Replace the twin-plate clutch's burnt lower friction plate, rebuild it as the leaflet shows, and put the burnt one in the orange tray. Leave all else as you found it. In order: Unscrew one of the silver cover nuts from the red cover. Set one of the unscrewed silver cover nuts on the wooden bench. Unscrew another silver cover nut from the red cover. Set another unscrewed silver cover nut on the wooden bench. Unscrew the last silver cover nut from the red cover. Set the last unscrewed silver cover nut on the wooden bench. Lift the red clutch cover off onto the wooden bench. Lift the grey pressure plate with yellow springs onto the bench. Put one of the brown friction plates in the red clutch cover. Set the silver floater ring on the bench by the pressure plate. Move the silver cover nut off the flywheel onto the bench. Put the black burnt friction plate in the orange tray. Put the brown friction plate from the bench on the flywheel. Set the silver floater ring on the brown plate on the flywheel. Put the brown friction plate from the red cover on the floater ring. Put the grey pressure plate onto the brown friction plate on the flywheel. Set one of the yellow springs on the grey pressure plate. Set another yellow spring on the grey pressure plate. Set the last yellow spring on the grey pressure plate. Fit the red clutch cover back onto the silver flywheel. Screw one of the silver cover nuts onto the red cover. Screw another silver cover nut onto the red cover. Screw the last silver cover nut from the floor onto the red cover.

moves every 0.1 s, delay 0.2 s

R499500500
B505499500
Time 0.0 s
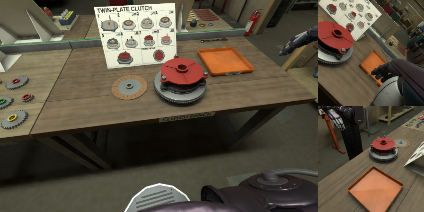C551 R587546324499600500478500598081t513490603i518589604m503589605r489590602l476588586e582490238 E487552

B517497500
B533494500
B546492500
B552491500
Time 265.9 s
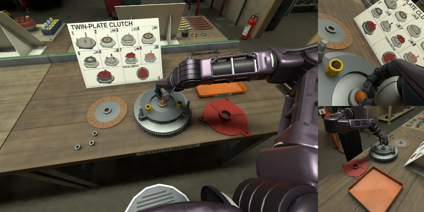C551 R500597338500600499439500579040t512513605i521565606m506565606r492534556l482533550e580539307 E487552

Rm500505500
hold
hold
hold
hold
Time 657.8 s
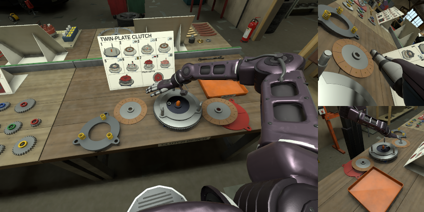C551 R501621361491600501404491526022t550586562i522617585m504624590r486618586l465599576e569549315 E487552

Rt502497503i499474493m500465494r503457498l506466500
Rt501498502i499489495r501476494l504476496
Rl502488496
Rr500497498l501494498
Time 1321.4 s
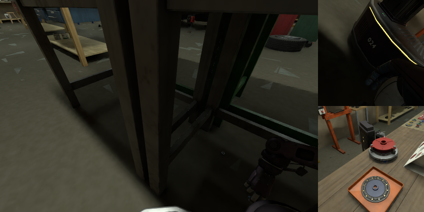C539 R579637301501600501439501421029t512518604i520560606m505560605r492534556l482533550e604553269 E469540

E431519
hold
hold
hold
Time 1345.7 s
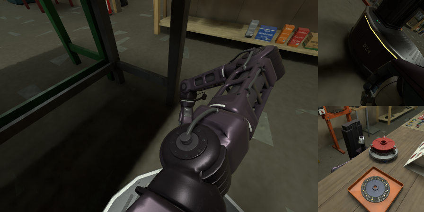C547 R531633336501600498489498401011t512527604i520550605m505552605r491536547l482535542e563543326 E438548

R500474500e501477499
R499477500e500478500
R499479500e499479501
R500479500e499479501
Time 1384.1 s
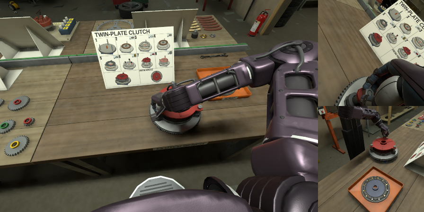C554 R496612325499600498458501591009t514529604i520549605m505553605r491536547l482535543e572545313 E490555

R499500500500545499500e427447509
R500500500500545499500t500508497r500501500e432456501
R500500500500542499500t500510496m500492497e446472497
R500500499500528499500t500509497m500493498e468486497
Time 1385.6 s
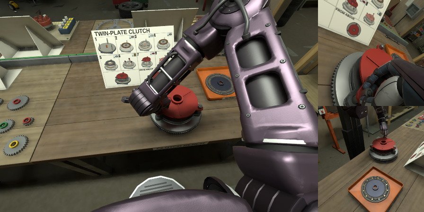C554 R496611326500600500549500587014t514526604i520551605m505555605r492536547l482535543e533523318 E490555

Ri500502500r500498504l501498503
Rr500499505l501499504
hold
Rr500500503
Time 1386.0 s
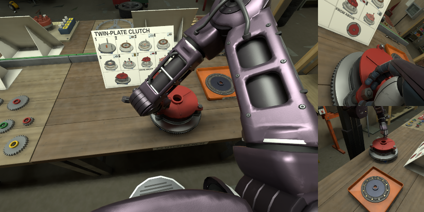C554 R496611326499600500549501587028t513519604i520560605m505560605r492534552l482533547e533523318 E490555

hold
Rl500500501
R499500499500497500500
R500500499500479500500e508490497
R500500499500458500500e521485495
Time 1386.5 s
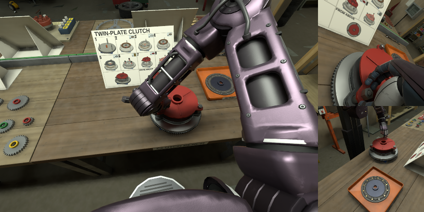C554 R496611326499600500549501587028t513519604i520559605m505560605r492534555l482532550e533523318 E490555

R501499498500447501500e541493495
R501499498500445501500e563513496
R501500499500445501500e576527493
R501500500500445501500e572530486
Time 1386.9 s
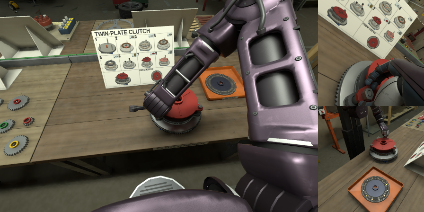C554 R496611326499600499503501600028t513519604i520559605m505560605r492534555l482532550e542520317 E490555

R500500500500445500500e558523483
R499500499500447501500e536510485
R498499500500460502500e515499492
R498498501501476502500
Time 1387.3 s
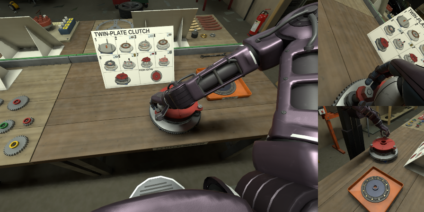C554 R496612325501600498431502573028t513519604i520559605m505560605r492534555l482532550e568530312 E490555

R499499500500484501500
R500500499500486500500
R500500500500486500500e485482501
R500500500500486500500e490489501
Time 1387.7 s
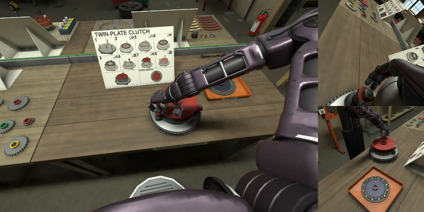C554 R496612325500600498406500535028t513519604i520559605m505560605r492534555l482532550e568525310 E490555

R500500501500486500500e497498500
R499500500501483499500e511517500
R498500499500475500500e524541500
R500499498499467500500e523549501
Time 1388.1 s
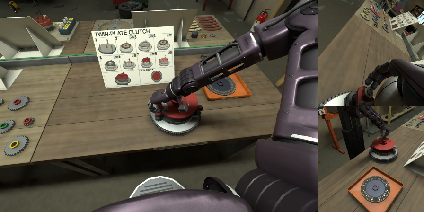C554 R497612326500600499402500518028t513519604i520559605m505560605r492534555l482532550e566522310 E490555

R501499498499462501500e509541504
R500499499500455501500e492531509
R498500499500448501500e477523514
R498500498500444500500e467515516
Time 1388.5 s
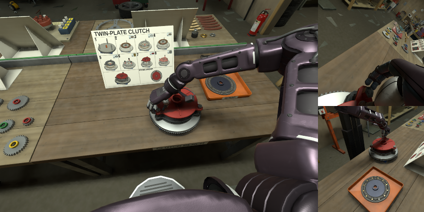C554 R496612326501600498405500469028t513519604i520559605m505560605r492534555l482532550e571542312 E490555

R499499499500451500500e464505515
R500500499500470500500e478500508
R500499499
hold
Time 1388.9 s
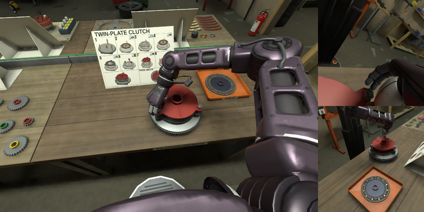C554 R497612326500600498447499415028t513519604i520559605m505560605r492534555l482532550e560546318 E490555

hold
Rt500501501m500498500
Rt500509501i499491501m500495500
Rm500495500
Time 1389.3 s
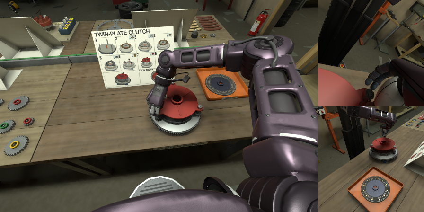C554 R497612326500600499451499413028t513519604i520559605m505560605r492534555l482532550e559545318 E490555

Rt500506500i500495500m500495500
Rt500503499i500497499m500495500
Rt500503499i500497500m500499500
Rt500508498i499495499m500498499r500500499l500501499
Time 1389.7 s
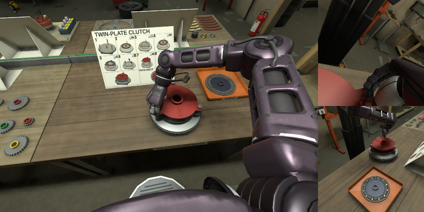C554 R497612326501600499451499413014t513526605i520552606m505555605r492534555l482532550e559545318 E490555

Rt501513496i499494498m500496497r500500497l500500498
Rt501513496i499494498m499495498l501500498
Rt501509497i500496498m500497498l501500498
Ri500497499r500500498l501500498
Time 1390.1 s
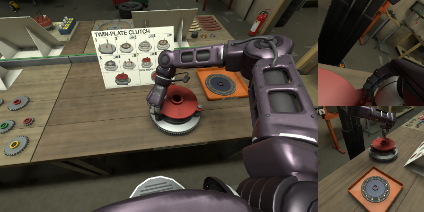C554 R497612326501600499451499413011t513528604i520549605m506553605r492534554l482533549e559545318 E490555

Rr500500498l500500498
Ri499497499r500500498l500500498
hold
R499499498501505500500r500500498l500500498
R499499498501521500500
R499499498500536500500e527494489
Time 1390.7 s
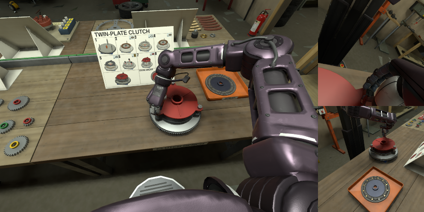C554 R497612326501600499451499413010t513529604i520549605m506554604r492534550l483533546e559545318 E490555

R499499498500543500500r500501499l500501499e528489487
R498499498500544500500t501509497i499496499m499496499e525485487
R498499498500544500500t501510497m499495499r500501499e521482487
R498500498500540500500t501512496i499495498m499494498l500501499e514482490
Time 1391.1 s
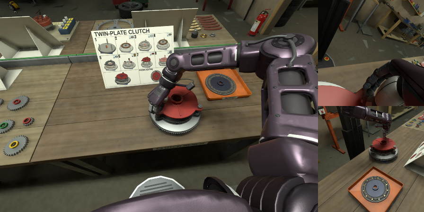C554 R496611325501600499419500441010t513529604i520549605m506554604r492534549l482533544e567542314 E490555

R498499499500530500500r499501499
R498499499500520500500i499494498
R498500500500516500500i499495499l500501500
R498500500500515500500t501508498i499497499m500496499r500501499
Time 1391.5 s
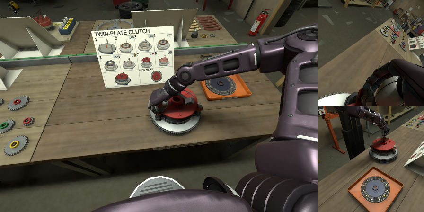C554 R496612325501600499400500491009t512529604i520548605m505553605r492535548l482534543e573535311 E490555

R499499500500515500500e483473500
R499500499499516499500t501510497i499496499e495489498
R498500498499520499500t501508498i500496499e518520497
R499500499500525500500t501509497e531543495
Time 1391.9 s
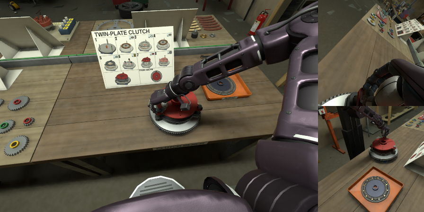C554 R496612325500600499401500516010t513529604i520549605m505554605r491536547l482535543e568524310 E490555

R499500501501529500500t502510497m500495498e525545496
R499500500501535500500t502511497i499497499m500494498e512537499
R499500501501541500500
R499500501500544500500t501509497
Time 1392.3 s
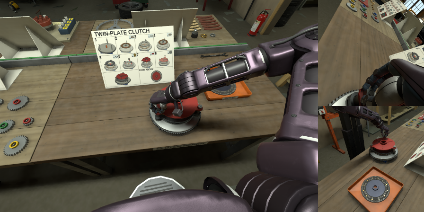C554 R496611325500600498413501550009t513529604i520548605m505554605r491536547l482535543e576540309 E490555

R499500501500545500500t501508497m500495498e475511514
R500500500500544500500t500506498i499497499m500496499e463496518
R499500500500545499500r500500501e450477520
R499501500500544499500t500507498i499496499m500494498l500499501e435455517
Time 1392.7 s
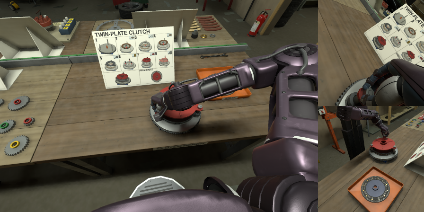C554 R496611325499600498451501587009t513530604i520548605m505554605r491536547l482535543e572546313 E490555

R501501500500545499500t500506499m500495498e427447509
R502500500500545499500t500507498m500494498e432455501
R501500500500543499500t500505499i499497499m500496498e445472496
R501499500500527499500t499504499i499498499m500498499r500500501l501500501e469487496
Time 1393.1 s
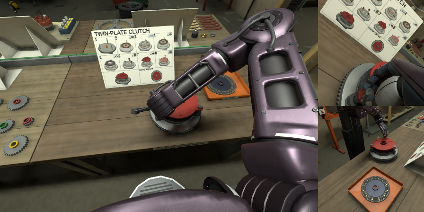C554 R495612325498600499511501599010t513529604i520549605m505554605r491536548l481535544e548531319 E490555

R502499499500511499500r500499502
Rl501500501
Rm500497499l500499501
Rr500500501
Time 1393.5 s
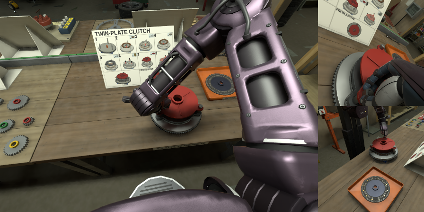C554 R496611326499600500550501587011t513528605i520549605m506554605r492535549l482534545e534523318 E490555

Rt499503499i500499499m500499499
Rt501500500i500499500m500501500r500500499l500501499
Rt500498500i500502500m500503500r500500499
Rt500496500i500504500m500505500
Rt499491499i500510499m500508500r500500502l500500501
Rt499492499i500510499m500503500r500499504l500500502
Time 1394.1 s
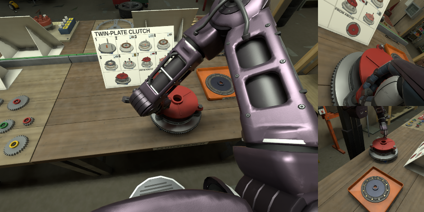C554 R496611326500600500550500587015t514526605i520551605m506555605r492535549l482534544e533523318 E490555

R498500499t499495499i500507500l501499504
Rt499499500i500502501r500499504
Rr500500502l500500502
Ri500499500r500500502l500500501
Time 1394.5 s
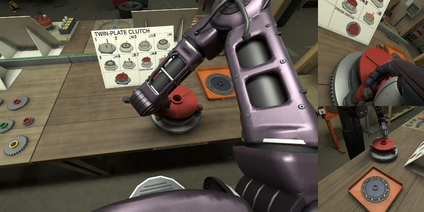C554 R496611326499600500549501587030t513518604i520561605m506559605r492534554l482534548e533524318 E490555

hold
Rl500499501
Rl500499501
R499500499500497500500
R500500499500478500500e508490497
R500499499500458500500e521485494
R500499498500447501500e541493495
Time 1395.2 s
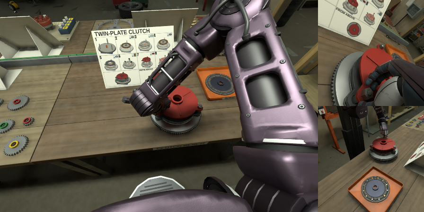C554 R496612326499600500548501588029t513519604i520560605m506559605r492534556l482533550e534524318 E490555

R500499498500446501500e563513496
R501499499500445501500e575526493
R501500500500445500500e573530486
R501500500500445500500e558523483
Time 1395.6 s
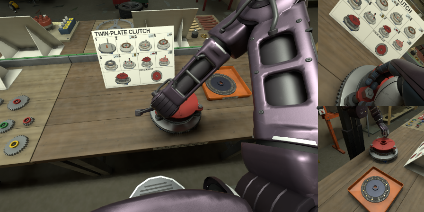C554 R496611325499600499483501599029t513519604i520560605m506559605r492534556l482533550e549522316 E490555

R500500500500447501500e536509485
R499498501500460502500e516497491
R498498501500476502500
R498499500500484501500
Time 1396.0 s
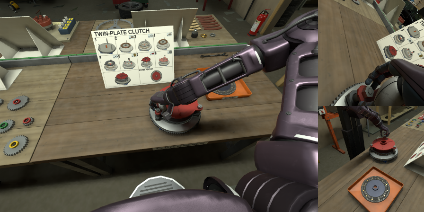C554 R496612325501600498415502552028t513519604i520560605m506559605r492534556l482533550e571530310 E490555

R499500499500486500500
R500500499500486500500e487484501
R500499499500486500500e492491501
R500499501500486500500e498500501
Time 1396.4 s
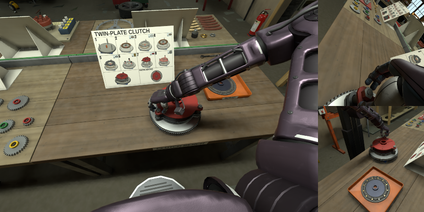C554 R496612325500600499405501533028t513519604i520560605m506559605r492534556l482533550e568524310 E490555

R499500501500483500500e511517501
R498501499500474500500e524542500
R499500498500467500500e522550501
R501499498500460501500e508542504
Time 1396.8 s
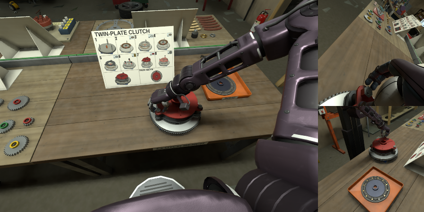C554 R496612326501600499401501512028t513519604i520560605m506559605r492534556l482533550e568525311 E490555

R500499499500453501500e489530510
R499500499500447501500e477523514
R498500499500445500500e466513516
R499499499500453500500e466504514
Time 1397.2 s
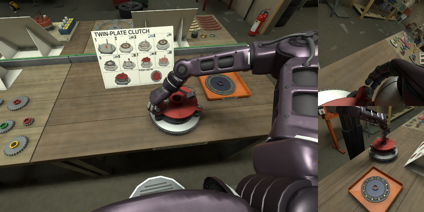C554 R496612326501600499409500458028t513519604i520560605m506559605r492534556l482533550e571541313 E490555

R499500498500473500500e479501508
R500499499
R501500499501498499500
R500500499
